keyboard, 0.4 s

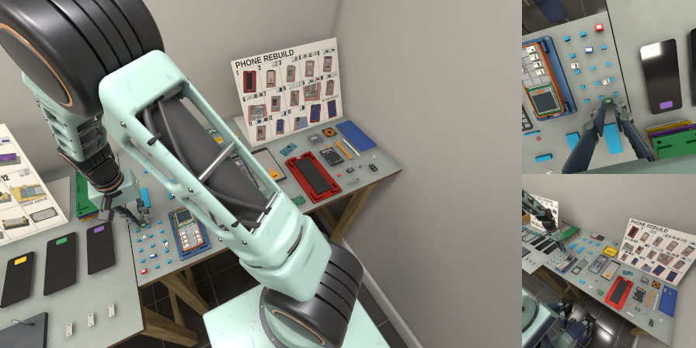R -349 631 332, 0 100 0, -90 0 -44, 19. Base. Camera 660, 0 78 62, 100 0 0

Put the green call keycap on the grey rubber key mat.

> f4
